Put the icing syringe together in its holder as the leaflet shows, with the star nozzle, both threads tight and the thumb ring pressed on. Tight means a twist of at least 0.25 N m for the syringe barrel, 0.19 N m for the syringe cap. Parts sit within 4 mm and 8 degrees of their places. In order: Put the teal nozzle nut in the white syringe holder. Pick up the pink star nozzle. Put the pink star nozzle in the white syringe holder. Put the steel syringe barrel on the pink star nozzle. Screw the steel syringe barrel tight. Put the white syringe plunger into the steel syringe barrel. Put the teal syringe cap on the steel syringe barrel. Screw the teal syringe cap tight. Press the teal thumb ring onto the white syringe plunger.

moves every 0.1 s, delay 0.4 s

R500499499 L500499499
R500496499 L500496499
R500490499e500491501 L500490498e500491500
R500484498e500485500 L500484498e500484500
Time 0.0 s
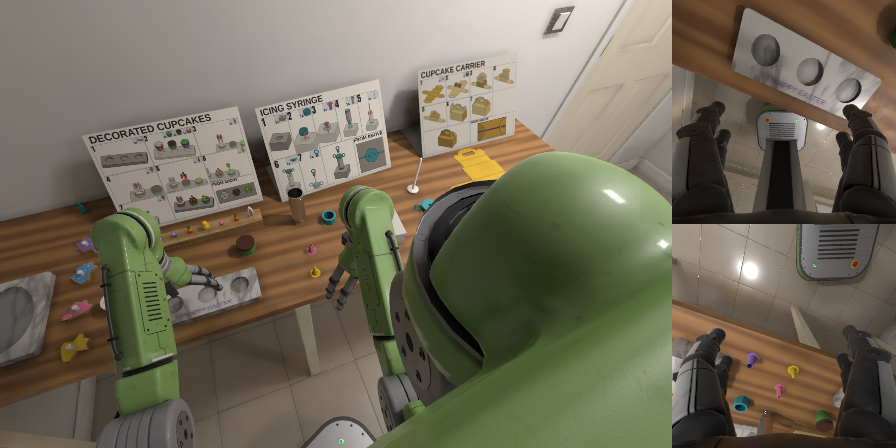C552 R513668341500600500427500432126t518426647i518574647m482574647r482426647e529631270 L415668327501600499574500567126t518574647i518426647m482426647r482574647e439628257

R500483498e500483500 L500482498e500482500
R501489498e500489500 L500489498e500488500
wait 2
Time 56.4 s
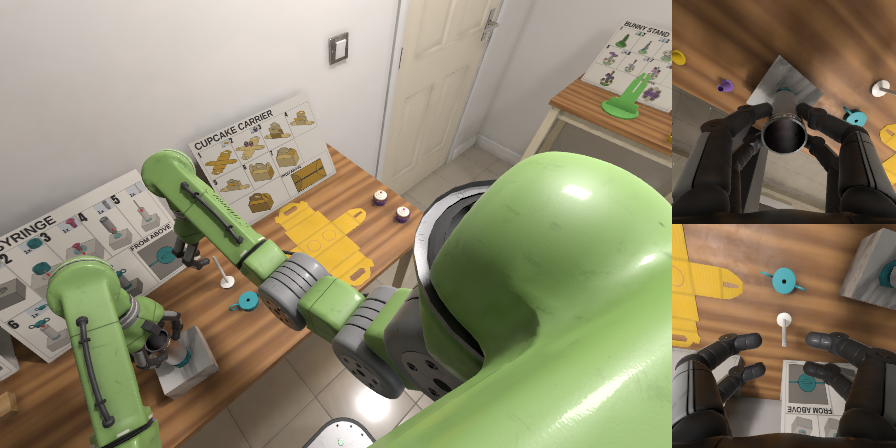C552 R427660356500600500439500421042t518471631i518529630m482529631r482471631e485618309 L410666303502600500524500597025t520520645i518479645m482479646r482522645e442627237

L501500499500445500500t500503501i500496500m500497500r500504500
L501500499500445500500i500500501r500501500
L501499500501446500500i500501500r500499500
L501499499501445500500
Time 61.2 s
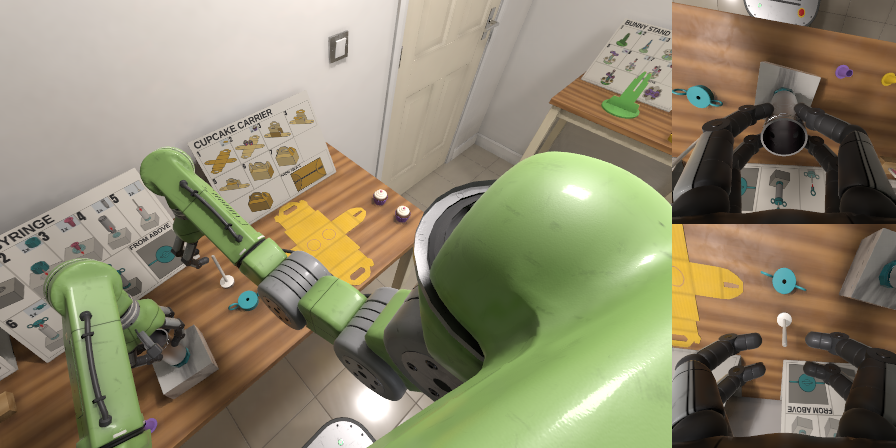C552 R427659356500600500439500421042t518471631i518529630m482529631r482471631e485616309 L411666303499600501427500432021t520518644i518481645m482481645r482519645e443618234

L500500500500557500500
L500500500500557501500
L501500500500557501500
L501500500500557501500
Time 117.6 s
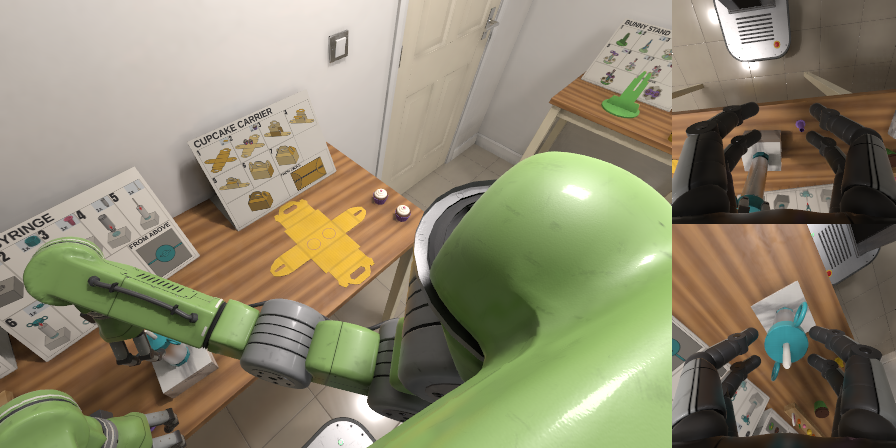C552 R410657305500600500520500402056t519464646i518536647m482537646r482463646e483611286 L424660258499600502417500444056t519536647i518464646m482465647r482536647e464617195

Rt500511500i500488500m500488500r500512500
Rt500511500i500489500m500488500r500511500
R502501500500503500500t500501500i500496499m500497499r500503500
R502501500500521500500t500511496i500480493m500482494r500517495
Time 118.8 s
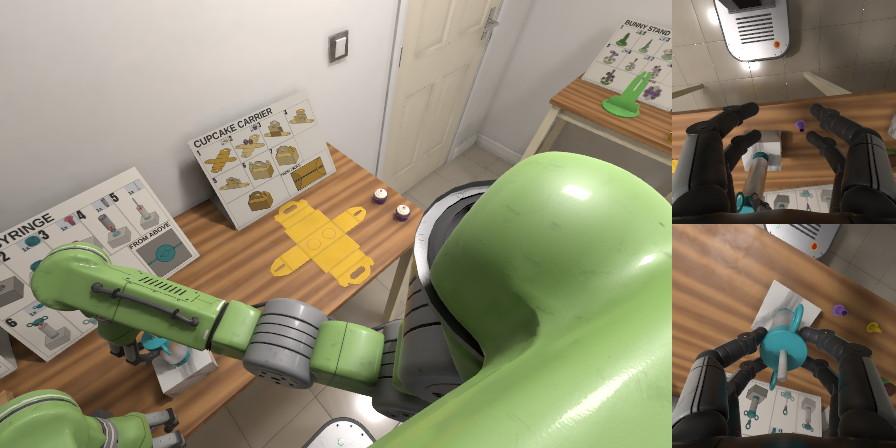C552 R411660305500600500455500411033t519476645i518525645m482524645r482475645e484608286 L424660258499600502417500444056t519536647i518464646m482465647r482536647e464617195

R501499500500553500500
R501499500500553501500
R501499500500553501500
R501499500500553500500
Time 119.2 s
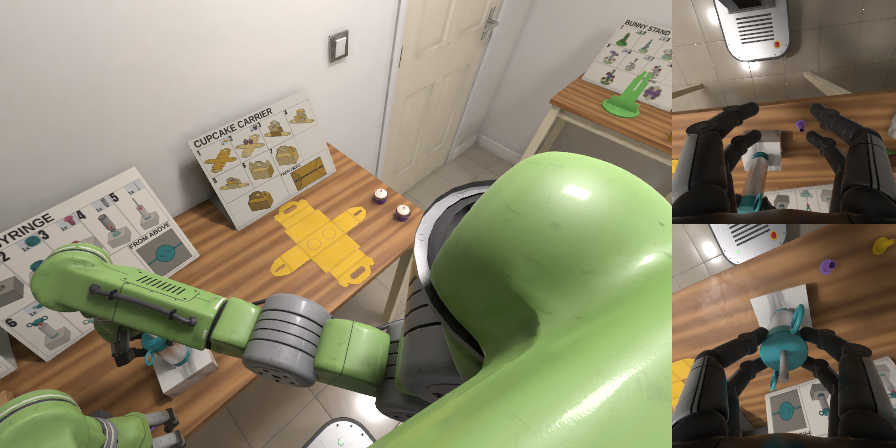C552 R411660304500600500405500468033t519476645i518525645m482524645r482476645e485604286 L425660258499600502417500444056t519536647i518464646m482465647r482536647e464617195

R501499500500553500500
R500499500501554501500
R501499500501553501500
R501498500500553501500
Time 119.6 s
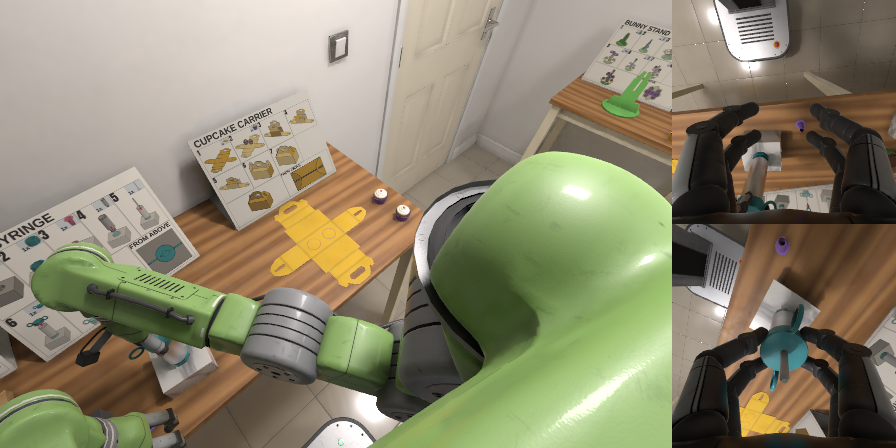C552 R411660304500600500409500542033t519476645i518525645m482524645r482476645e485600286 L424660258499600502417500444056t519536647i518464646m482465647r482536647e464617195

R501498500500553501500
R501498500501553500500
R501498500501550500500
R501498500501532500500
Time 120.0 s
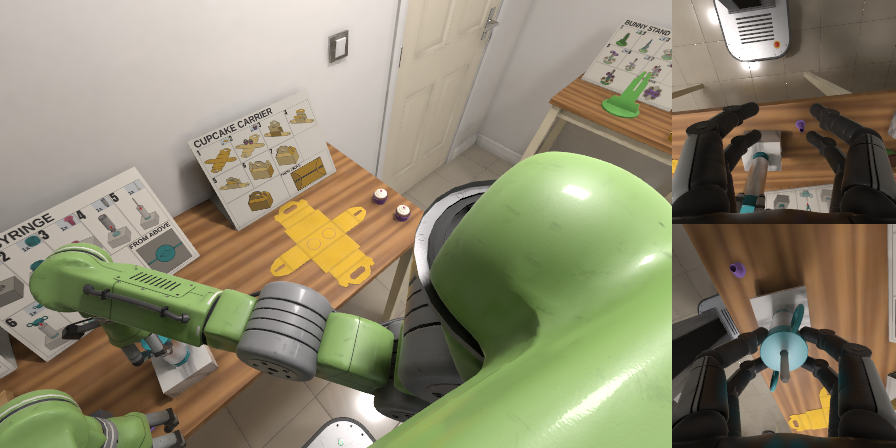C552 R410660304500600500464500593033t519476645i518525645m482524645r482476645e485596286 L424660258499600502417500444056t519536647i518464646m482465647r482536647e464617195

R501498500500512501500
Rt499525489i500462481m500464482r500535483
Rt499519492i500469487m500471488r500528488
R502498500501500500500t499523491i500465484m500467485r500533485
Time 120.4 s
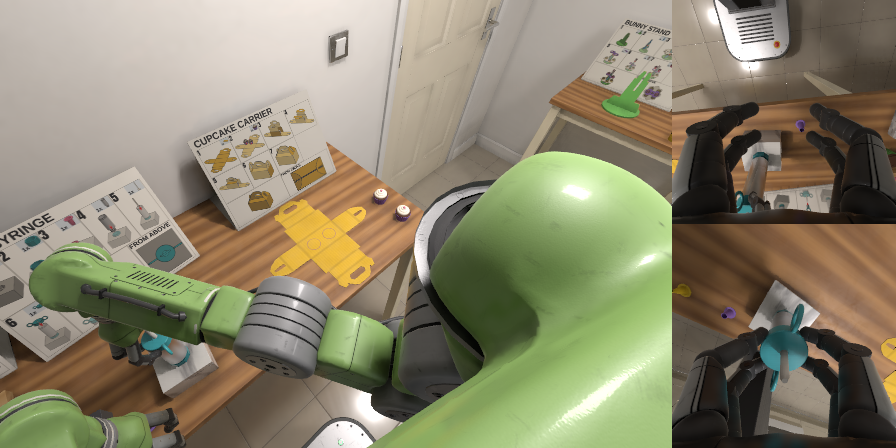C552 R410660304500600500538500592033t519476645i518525645m482524645r482476645e485593286 L424660258499600502417500444056t519536647i518464646m482465647r482536647e464617195

Rt499518493i500471488m500473489r500527489
Rt500509497i500485495m500486496r500514496
R501498500t500501500i500499500m500499500r500501500e499504500
Rt500499500i500501500m500501500r500499500e499507500 Le500500501
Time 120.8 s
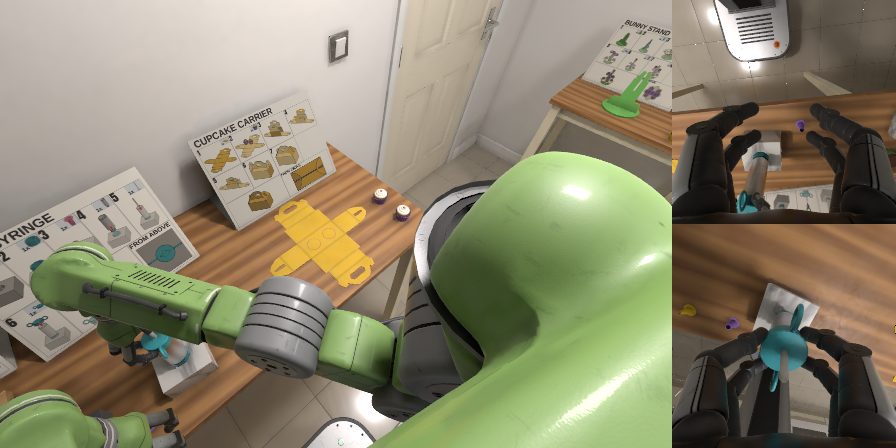C552 R410660304500600500548500588033t519476645i518525645m482524645r482476645e485593286 L425660258499600502417500444056t519536647i518464646m482465647r482536647e464617195

R501498501t500499500i500501500m500501500
R500493500t500499500i500501500m500501500r500499500
R500485500t500498500i500502500m500502500r500498500
R500478499500496500500t500492500i500508500m500509500r500492500
R501473500500489500500t499491501i500508500m500510500r500491501
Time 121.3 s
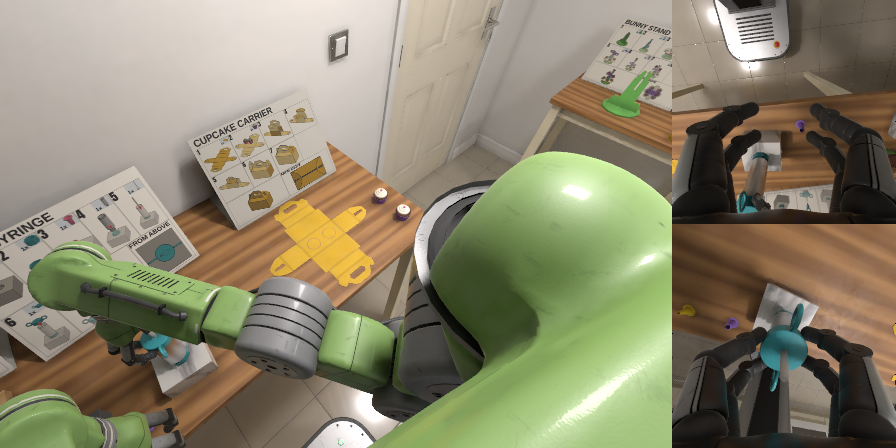C552 R410659304500600500548500588037t519474645i518527646m482526646r482474645e485594286 L425659258499600502417500444056t519536647i518464646m482465647r482536647e464616195

R501478500500483500500t499494501m500507501
R501488500500479500500r500497501
R502497500500469500500
R502499500500455500500
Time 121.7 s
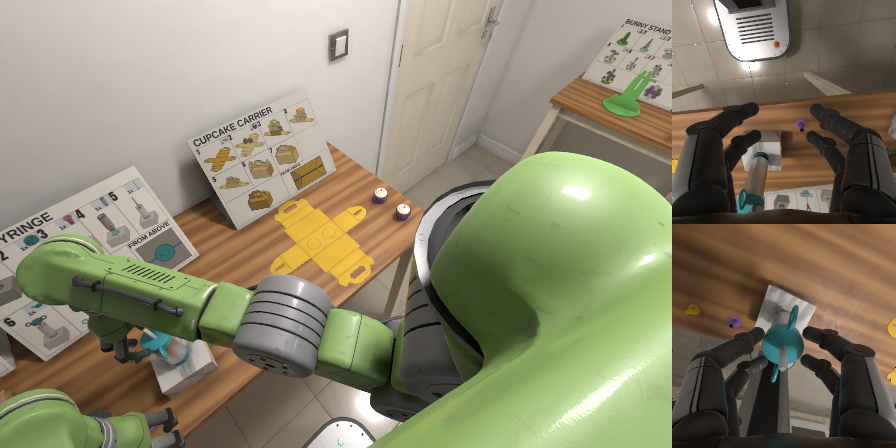C552 R409655304499600500547500588041t519472646i518529646m482528646r482472645e485592286 L425659258499600502417500444056t519536647i518464646m482465647r482536647e464616195

R502500500500446499500
R502499499500443500500
R502499499500442500500
R502500499500442500500
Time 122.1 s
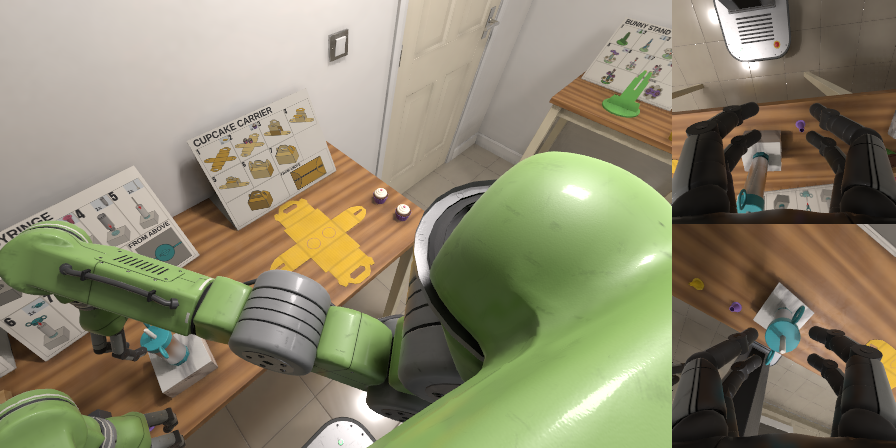C552 R410648304499600500515500599056t518464646i518536646m482536647r482464647e485590286 L424659258499600502417500444056t519536647i518464646m482465647r482536647e464616195

R501500499500442500500
R501499500500442500500
R501499500500442500500
R501500500500442500500
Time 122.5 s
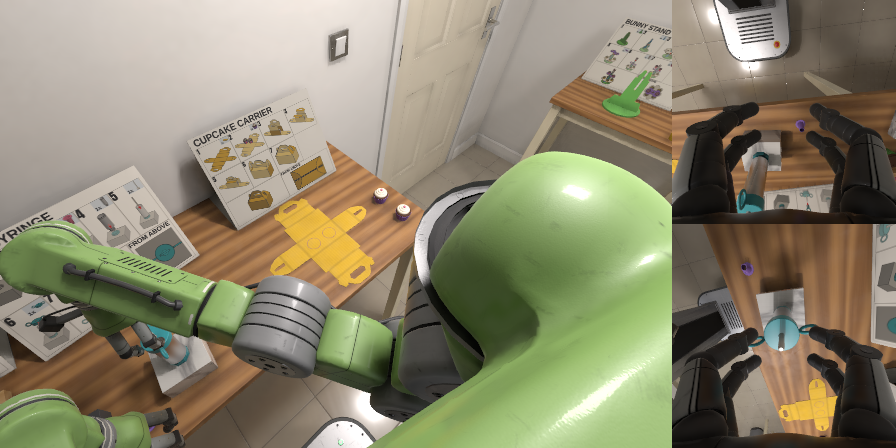C552 R410648304499600500439500580056t518464646i518536646m482536647r482464647e485593286 L425659258499600502417500444056t519536647i518464646m482465647r482536647e464616195

R501500500500443500500
R502500500500442500500
R502500500500442500500
R502500500500442500500
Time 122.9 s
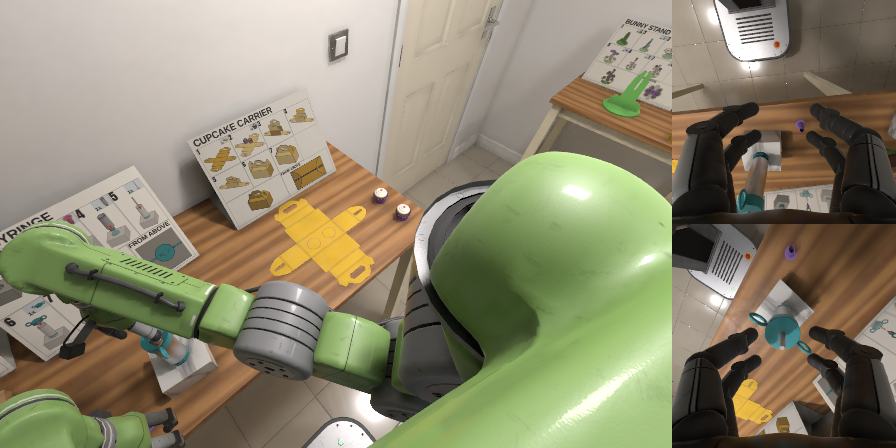C552 R411648304500600500400500508056t518464646i518536646m482536647r482464647e484597286 L424659258499600502417500444056t519536647i518464646m482465647r482536647e464616195

R501499500501442500500
R501499499500443500500
R501499499500442500500
R501499500500442500500
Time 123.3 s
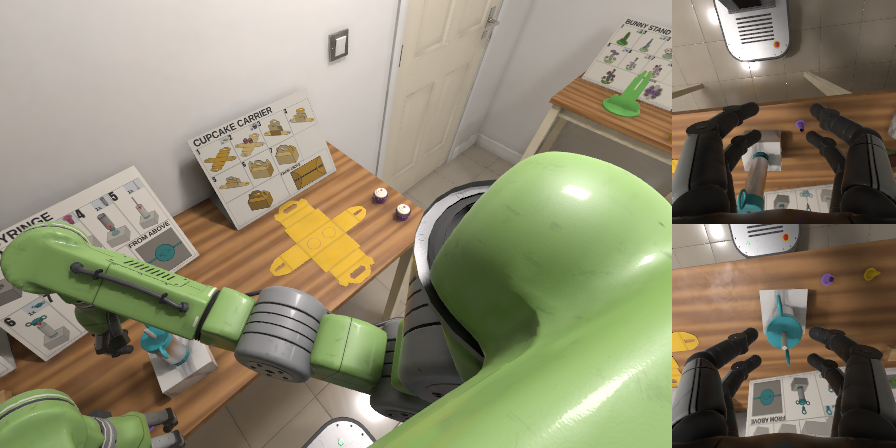C552 R411648305500600499427500431056t518464646i518536646m482536647r482464647e484601286 L424659258499600502417500444056t519536647i518464646m482465647r482536647e464616195

R501499500500442500500e500501500
R501499499500442500500
R501499499500442500500e500500500
R502500500500443500500e500501500
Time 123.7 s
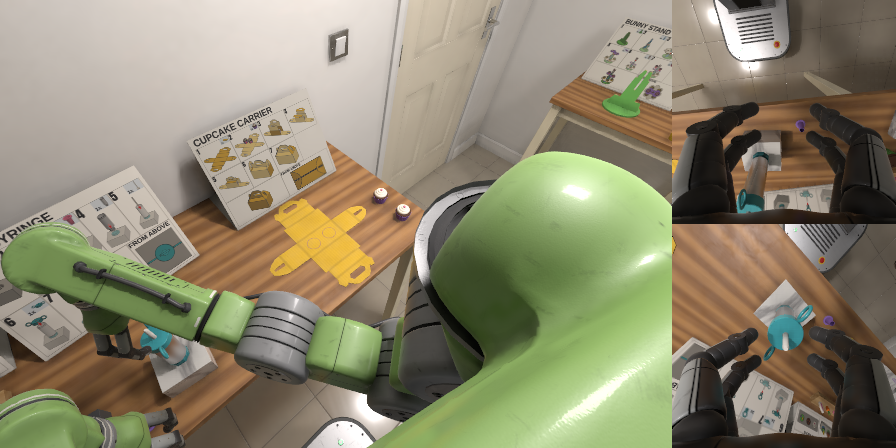C552 R411648305500600500502500400056t518464646i518536646m482536647r482464647e482605287 L424659258499600502417500444056t519536647i518464646m482465647r482536647e464616195

R502499500500443501500e501499500
R502500500500442501500
R501499500500449500500
R501500500500462500500
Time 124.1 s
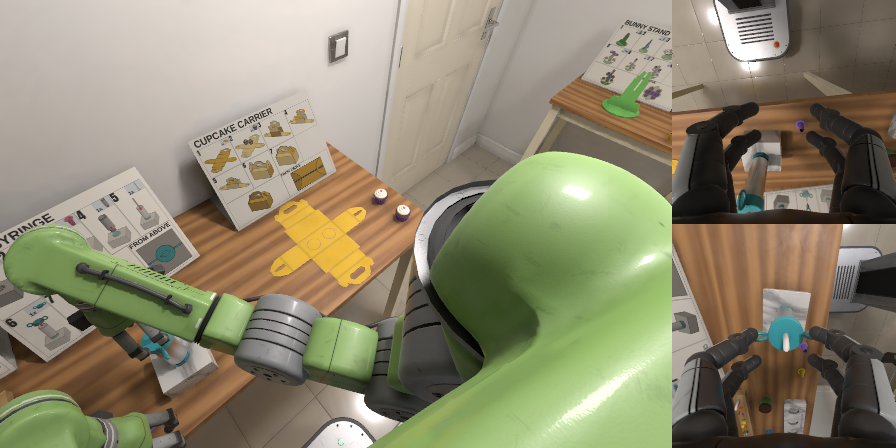C552 R410649305501600500576499435056t518464646i518536646m482536647r482464647e482607287 L424660258499600501417500444056t519536647i518464646m482465647r482536647e464617195

R501506500500476500500
R502517501501488501500
R503523500500495501500
R503524499500499500500
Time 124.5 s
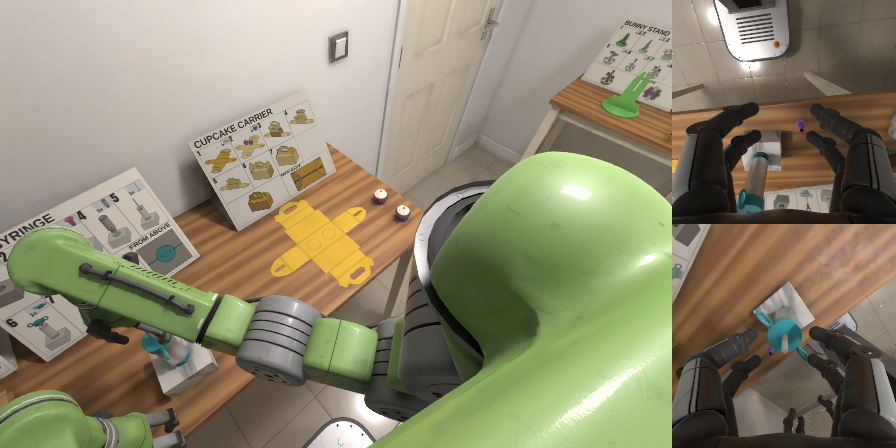C552 R410649305500600500600500509056t518464646i518536646m482536647r482464647e482608287 L424660258499600502417500444056t519536647i518464646m482465647r482536647e464617195

R502517500
R501508500
R501502500
hold
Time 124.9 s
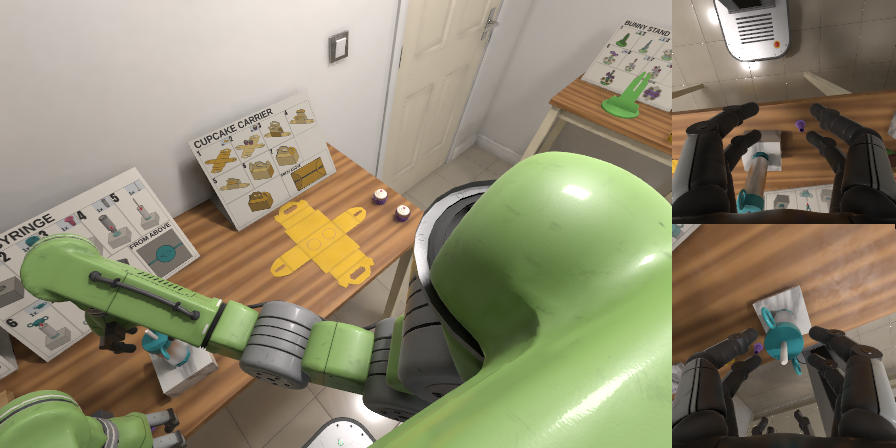C552 R410655305500600500595500532056t518464646i518536646m482536647r482464647e482614287 L425660258499600502417500444056t519536647i518464646m482465647r482536647e464617195

R501500499t500506500i500495501m500494500r500506500
Rt500511500i500489501m500489500r500511500
R501500499t500512500i500488500m500488500r500512500
Rt500503499i500495499m500494499r500505499
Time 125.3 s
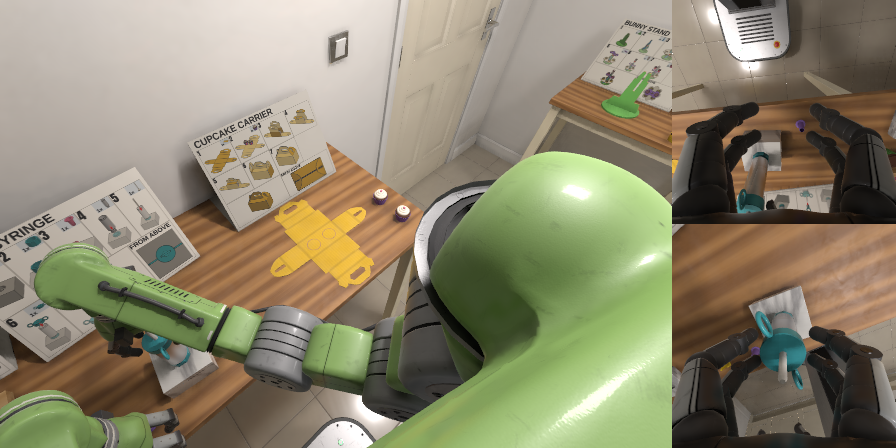C552 R410660305500600500595500532056t518464646i518536646m482536647r482464647e483616287 L425660258499600502417500444056t519536647i518464646m482465647r482536647e464617195

R501500500500512500500t500510496i500484494m500482494r500518494
R501501500500533500500t500520492i500472488m500468487r500532487
R501500500500548501500t500522492i500470487m500465485r500535485
R501500500500553501500t500519492i500472488
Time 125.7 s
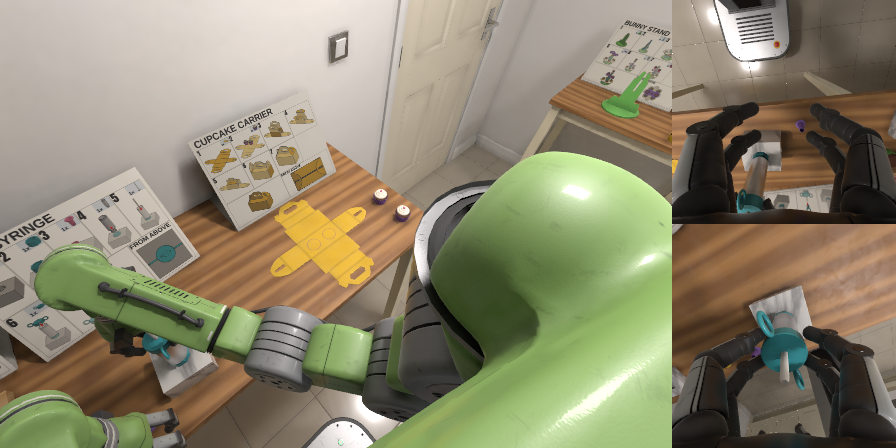C552 R410660305500600500595500532037t518474647i518527647m482529647r482471647e483616287 L424660258499600502417500444056t519536647i518464646m482465647r482536647e464617195

R501500499500555500500t500521491i500468485m500461482r500538482
R501500499500555500500t499524489i500464482m500458479r500542479
R501500499500554500500t499525488i500462480m500456477r500544477
R501500500500554500500
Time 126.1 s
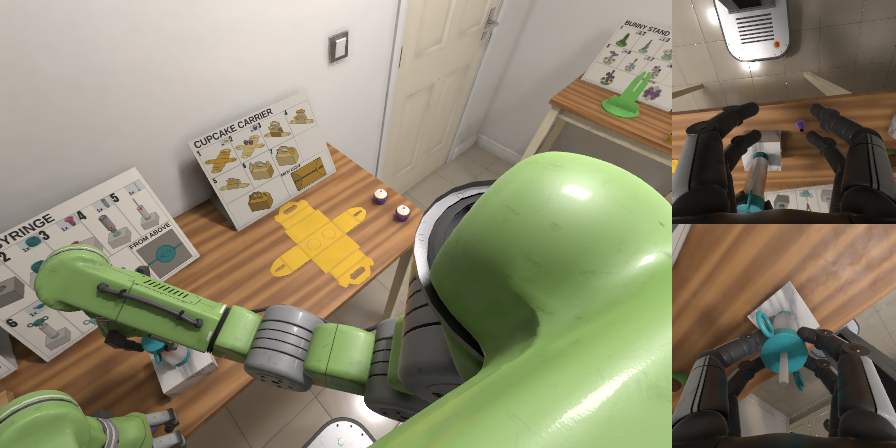C552 R410661305500600500600500493028t519478645i518522645m482527646r482473646e483615286 L424660258499600502417500444056t519536647i518464646m482465647r482536647e464617195

R501500500500555500500
R501500500500555501500
R501500501501554501500
R501500501500554500500
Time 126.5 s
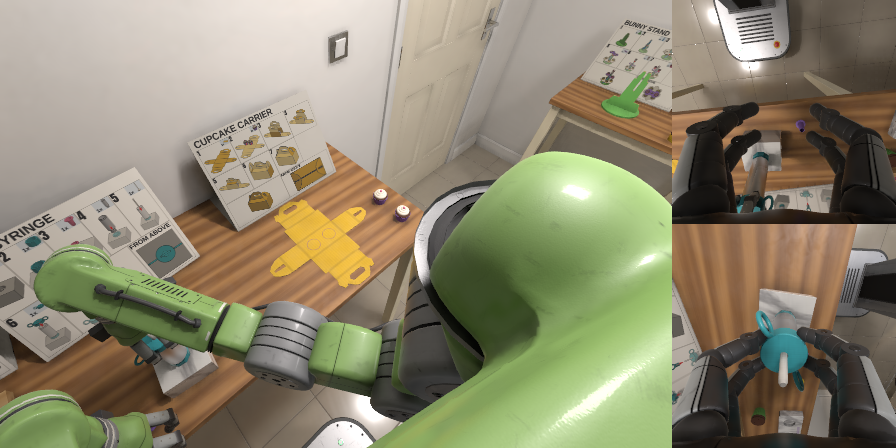C552 R410661305500600500565500424027t519479645i518522645m482526646r482474646e484611286 L424660258499600502417500444056t519536647i518464646m482465647r482536647e464617195

R501500500500554500500
R500500500500555500500
R501501500501555500500e500496499
R501501501501554500500
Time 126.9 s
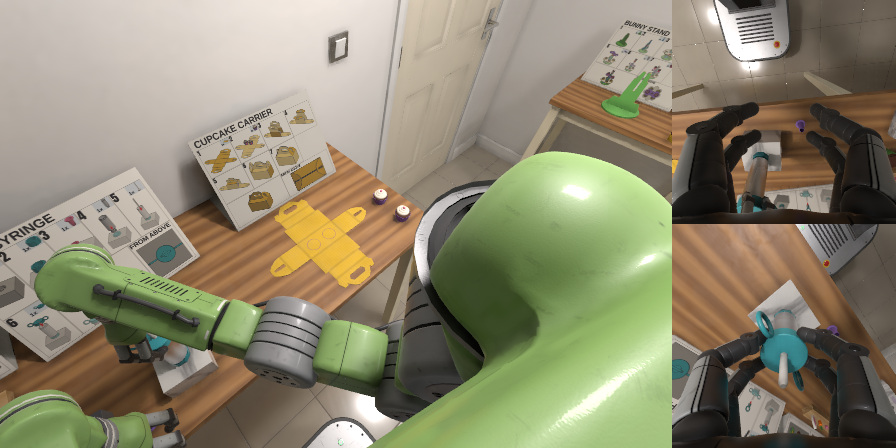C552 R411661305500600500492500400027t519479644i518522644m482526646r482474646e485607286 L424660258499600502417500444056t519536647i518464646m482465647r482536647e464617195

R501501501500554500500
R501501501500555500500
R501501501500550500500e501499500
R501501500501539501500
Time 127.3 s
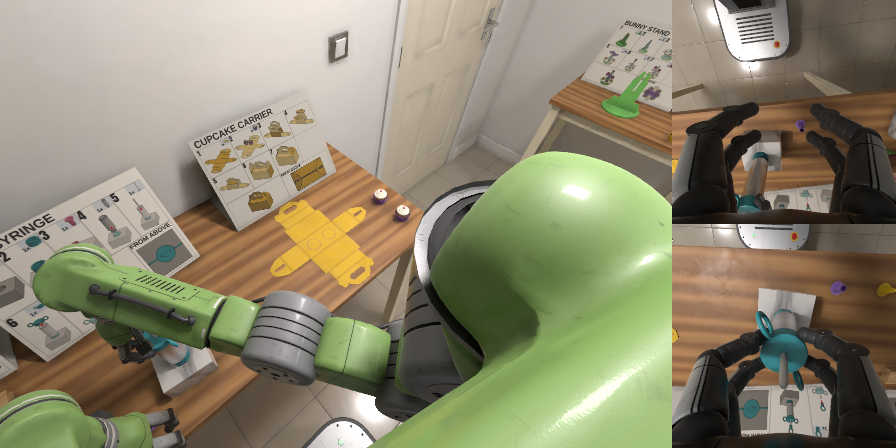C552 R411661305500600500424500435027t519479644i518522644m482526646r482474646e485603286 L424660258499600502417500444056t519536647i518464646m482465647r482536647e464617195

R501501500501532500500
R501501500500529500500
R501501501500522501500
R501501501501511501500
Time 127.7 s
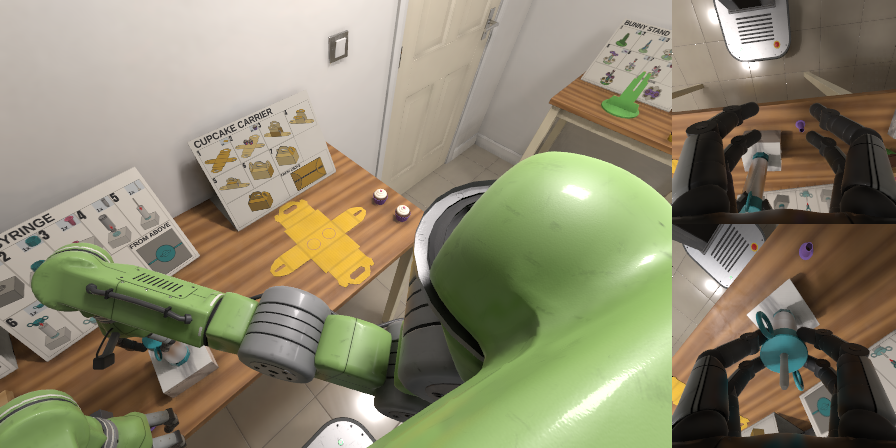C552 R411661304500600499400500506027t519479644i518522644m482526646r482474646e485600286 L424660258499600502417500444056t519536647i518464646m482465647r482536647e464617195

R501501501501503500500t499524489i501463480m501456476
R501501500
hold
R501501501500507500500
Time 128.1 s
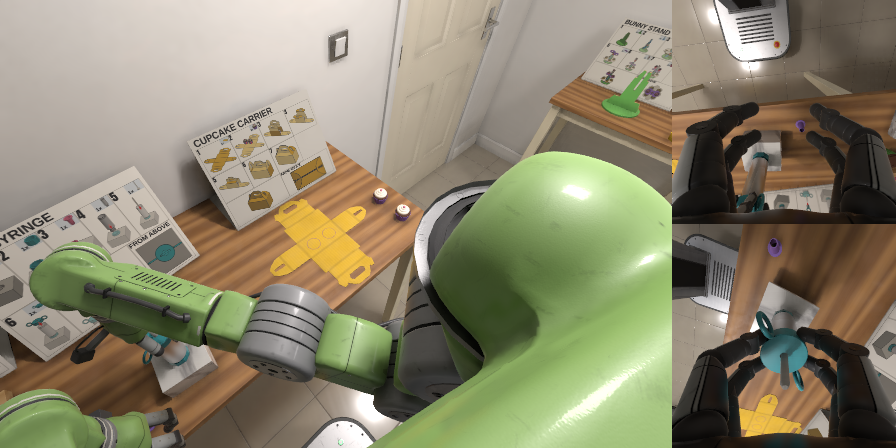C552 R410660304500600499411500546027t519479644i518522644m482526646r482474646e485598286 L424659258499600502417500444056t519536647i518464646m482465647r482536647e464616195

R501501501500521500500
R502501500501532501500
R502500500501535501500
R502500500500528500500
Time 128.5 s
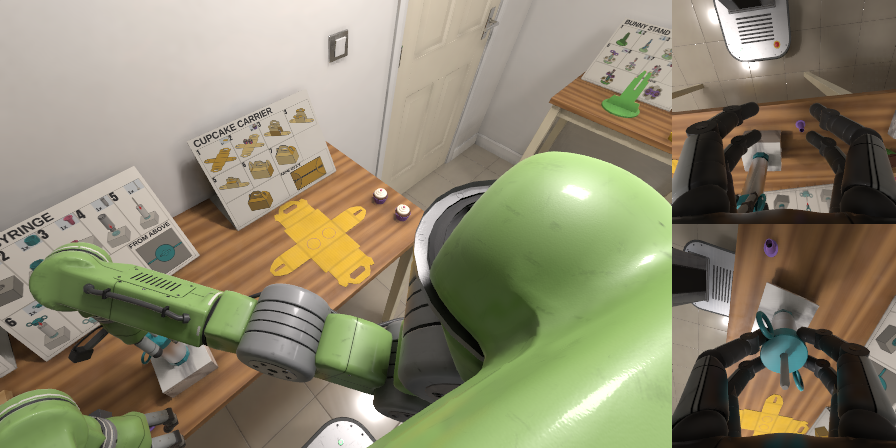C552 R410660304500600500413500548027t519479644i518522644m482526646r482474646e485598286 L424659258499600502417500444056t519536647i518464646m482465647r482536647e464617195

R501500500500515500500i501463481m501456476r501544477
R501500500t499521491i501466483m501459479r501541479
Rt499522490i501465482m501458477r501542478
Rt499524490i501463481m501456476r501544477
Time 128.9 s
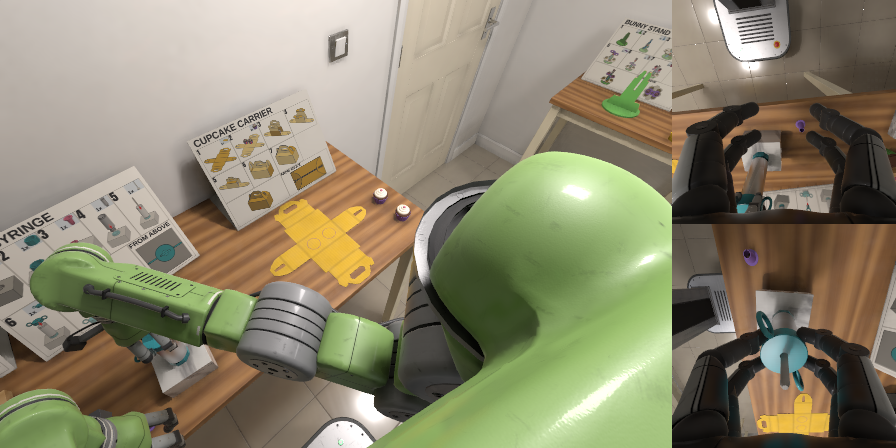C552 R410660304500600500437500578027t519479644i518522644m482526646r482474646e485596286 L424659258499600502417500444056t519536647i518464646m482465647r482536647e464616195

R502500500501507500500i501463481m501456476r501544477e501503499
R501500500501521500500i501463480m501456476r501544476
R501500500500532500500i501463481m501456476r501544476
R501500501500536501500i501463481m501456476r501544476
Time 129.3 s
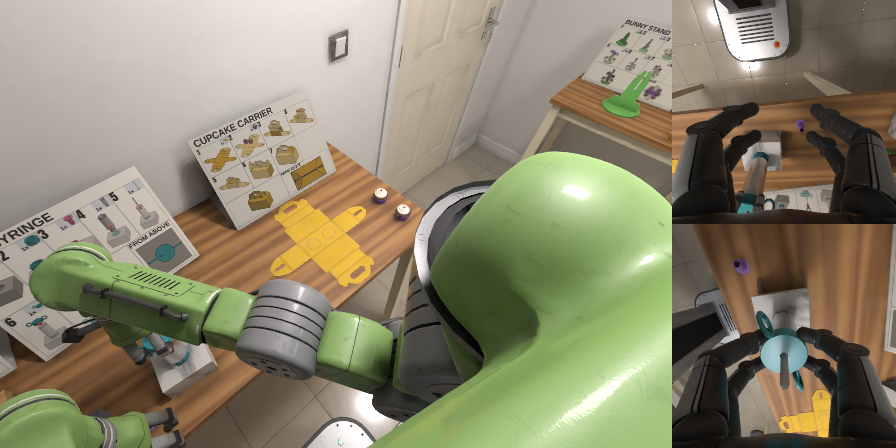C552 R410660304500600499448500586027t519479644i518522644m482526646r482474646e485596286 L424659258499600502417500444056t519536647i518464646m482465647r482536647e464616195

R502500501501529501500i501463481m501456476r501544476
R502500500501515500500i502463481m501456476r501544476
Ri502463481m502456476r502544476
Ri502463481m502456476r502544476
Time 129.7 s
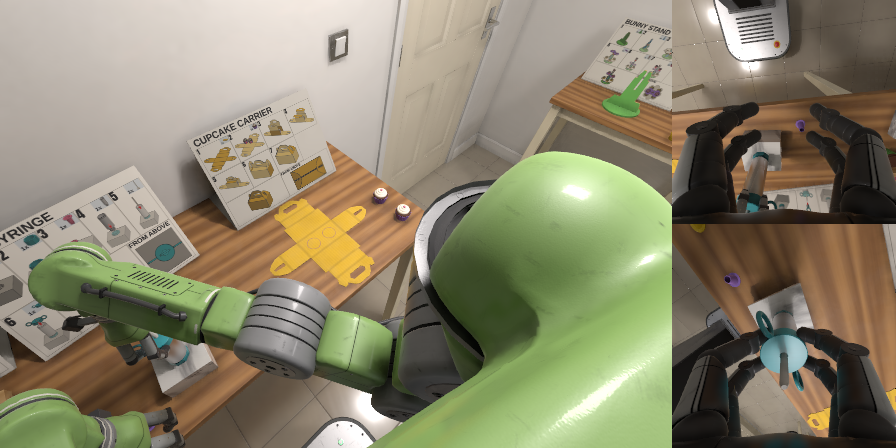C552 R410660304500600499478501598027t519479644i518521644m482526646r482474646e485595286 L424659258499600502417500444056t519536647i518464646m482465647r482536647e464616195

Ri502463481m502456476r502544476
R502500500500507500500i502463481m502456476r502544476e501504500
R502500500500521500500i502463481m502456476r502544476
R501500500500532500500i502463481m502456476r502544476
R501500500501537500500i502463481m502456476r502544476
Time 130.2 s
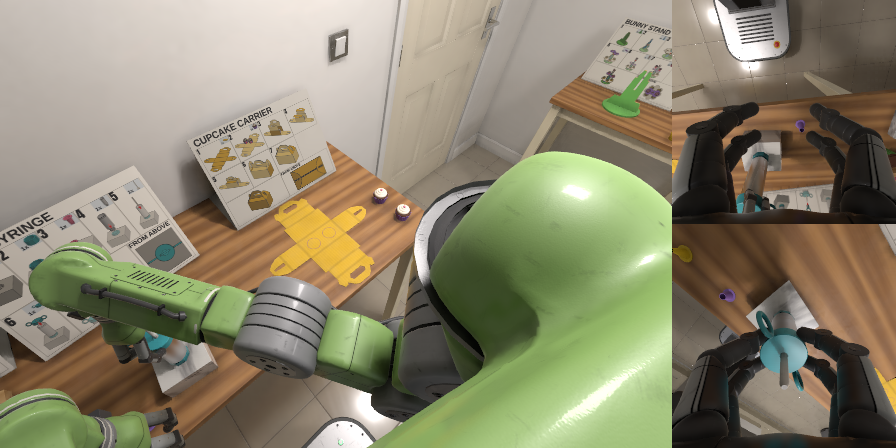C552 R410660304500600500498500600027t519479644i518521644m482526646r482474646e485593286 L424659258499600502417500444056t519536647i518464646m482465647r482536647e464616195

R502500500501529500500i502463481m502456476r502544476
R502500500500514500500i502463481m502456476r502544476
R502500500500504500500i502463481m502456476r502544476
Ri502463481m502456476r502544476
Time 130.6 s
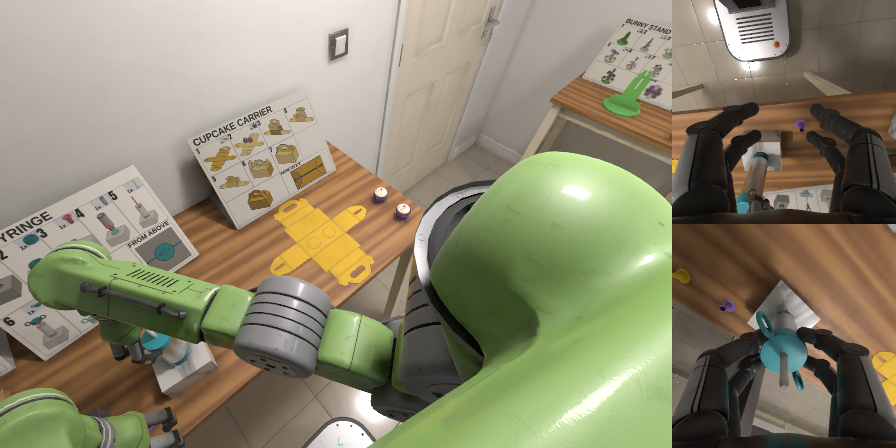C552 R410660304500600500523500597027t519479645i518521644m482526646r482474646e485593286 L424658258499600502417500444056t519536647i518464646m482465647r482536647e464616195

Ri502463481m502456476r502544476
R501499500t499512495i501480492m501475491r501525491
Rt499500500i500499500m500499500r500501500e499504500
R501498501t500499500i500501500m500501500r500499500
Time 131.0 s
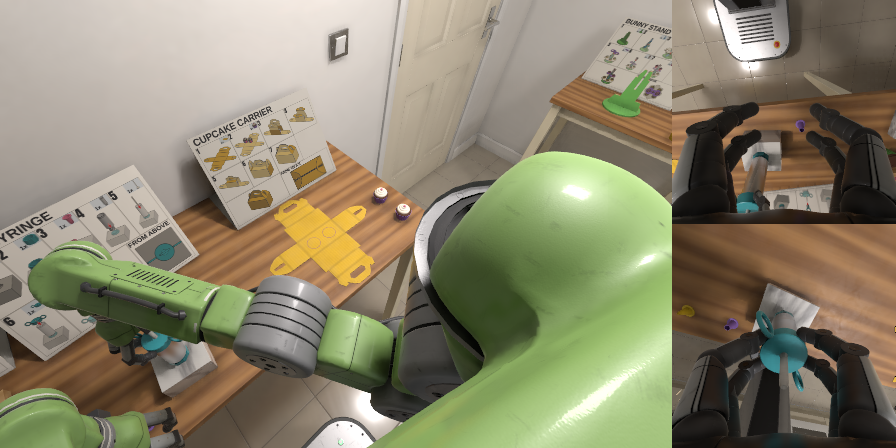C552 R410660304500600500548500588027t519479645i518521644m482526646r482474646e485593286 L424658258499600502417500444056t519536647i518464646m482465647r482536647e464616195

R501497500t500499500i500501500m500501500
R501493500t500499500i500501500m500501500r500499500
R501485499t500498500i500502500m500502500r500499500
R501476499500489501500t500490501i500511501m500508500r500492500
R502472499500471500500t499488501i500512501m500510500r500491500
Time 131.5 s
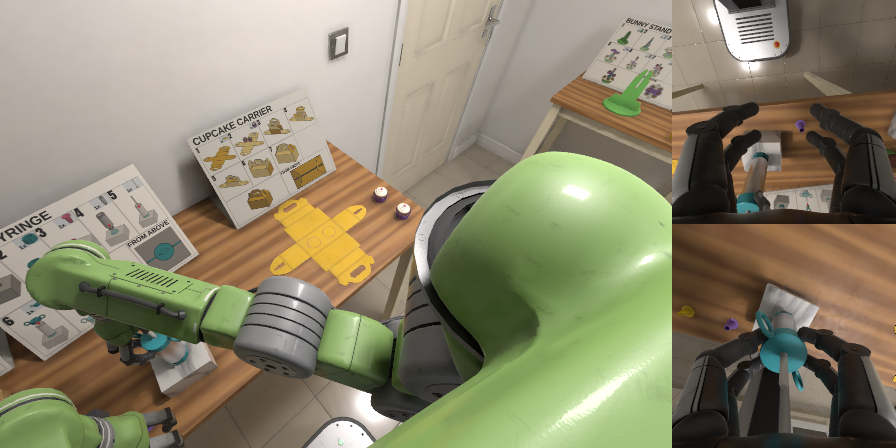C552 R410659304500600500548500588030t519477645i518523645m482527646r482472646e485593286 L424658258499600502417500444056t519536647i518464646m482465647r482536647e464616195

R502477500500457500500t499492501i500509501m500506500r500494500
R501488500500450500500m500501500r500499500
R501497500500449500500
R501500500500449500500t500499500
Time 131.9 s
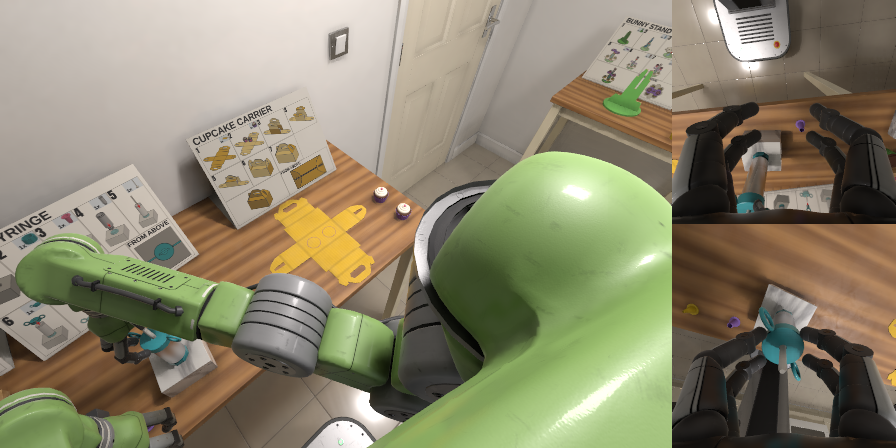C552 R410653304499600500543500590039t519472645i518527645m482531646r482468646e486591286 L425657258499600502417500444056t519536647i518464646m482465647r482536647e464615195

R501500500500449500500
R502500500500449500500
R502500499500449500500
R501500499501449500500
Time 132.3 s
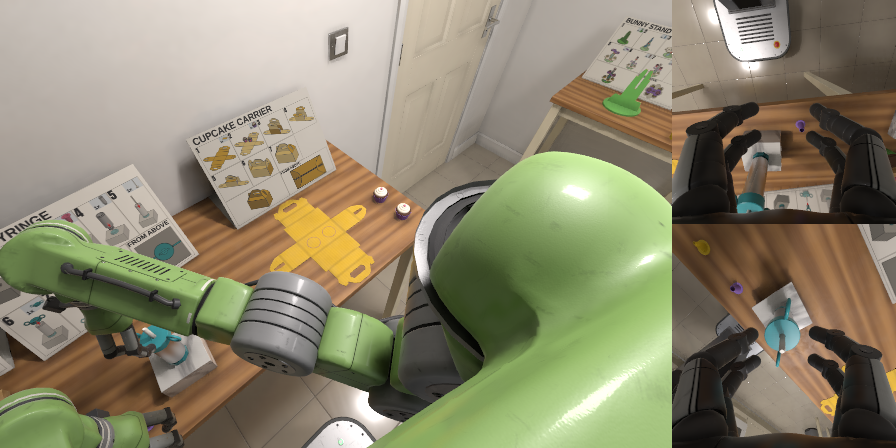C552 R410647304499600500478500597056t518464646i518536646m482537646r482463646e485591286 L424657258499600502417500444056t519536647i518464646m482465647r482536647e464615195

R500500499501448500500
R501500500500448500500
R501499501500449500500
R501500501500449500500
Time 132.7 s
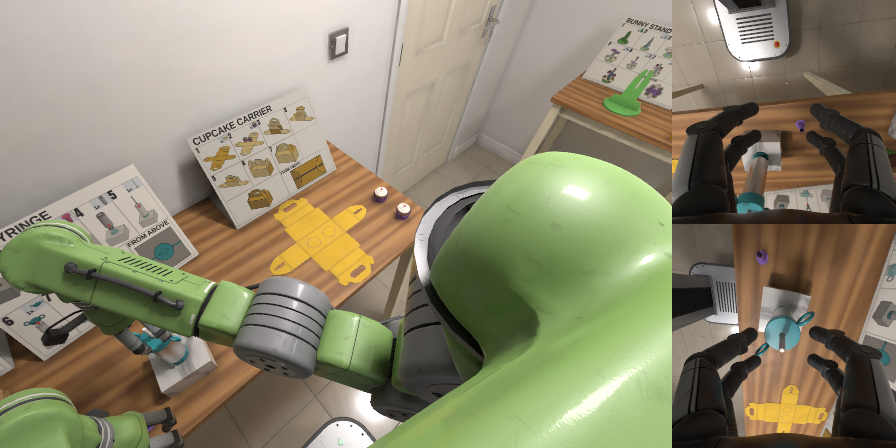C552 R411648304499600500418500557057t518463646i518536646m482536646r482463646e485594286 L424657258499600502417500444056t519536647i518464646m482465647r482536647e464615195

R501500501500449500500
R501499500500449500500
R502499500501455500500
R502499499500465500500
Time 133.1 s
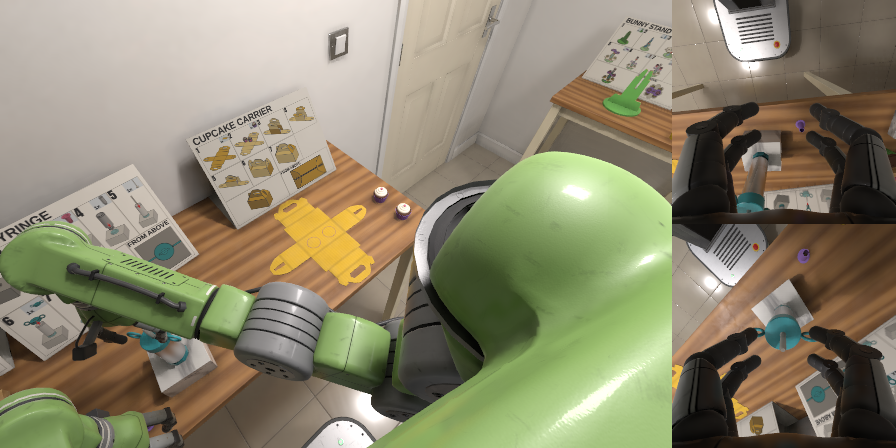C552 R411648305499600500401499486057t518463646i518536646m482536646r482463646e484598286 L424657258499600502417500444056t519536647i518464646m482465647r482536647e464615195

R501506499500477500500
R501517499500488500500
R502523499
R501521500
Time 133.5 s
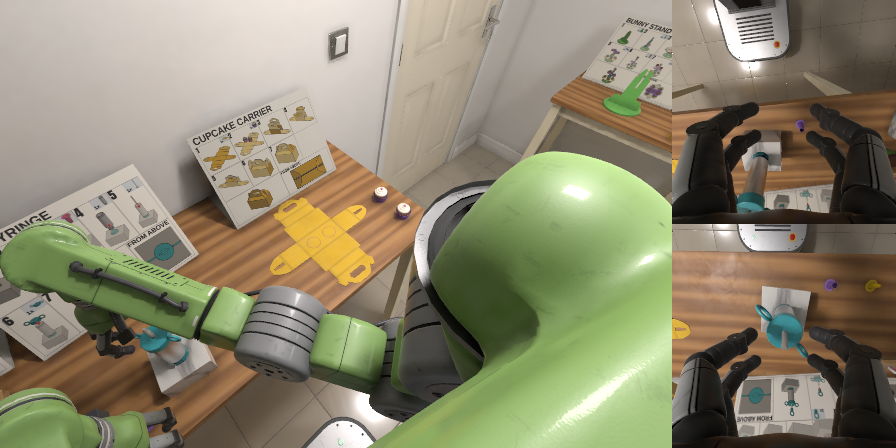C552 R411648305500600500429500430057t518463646i518536646m482536646r482463646e483601286 L424657258499600502417500444056t519536647i518464646m482465647r482536647e464615195

R501515500500500500500
R502508500
R502502499
hold
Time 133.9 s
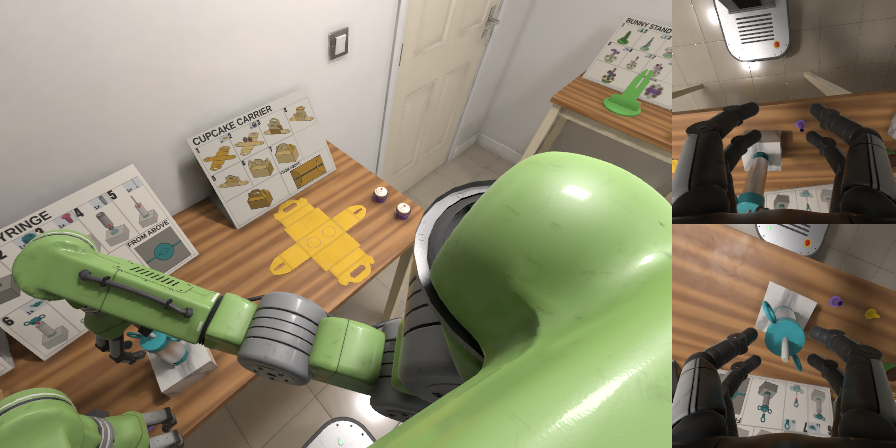C552 R411654305500600500452500412057t518463646i518536646m482536646r482463646e484605286 L424657258499600502417500444056t519536647i518464646m482465647r482536647e464615195

R501500500t500505500i500495500m500495500r500505500
R502501500t500511500i500489500m500489500r500511500
Rt500512500i500488500m500488500r500512500
R501500500t500504500i500497500m500497500r500504500
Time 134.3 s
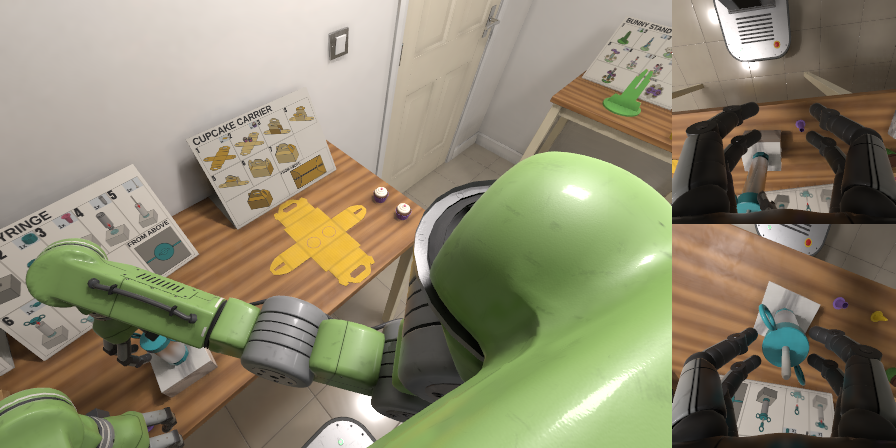C552 R411658305500600499452500412057t518463646i518536646m482536646r482463646e484608286 L425657258499600502417500444056t519536647i518464646m482465647r482536647e464615195

R501500500500508500500t500509497i500486496m500487496r500513496
R501501500500522500500t500520493i500471489m500472489r500527490
R501501500501532500500t500529488i500459480m500460481r500537482
R501501500500536500500t500522492i500468487m500470488r500528489
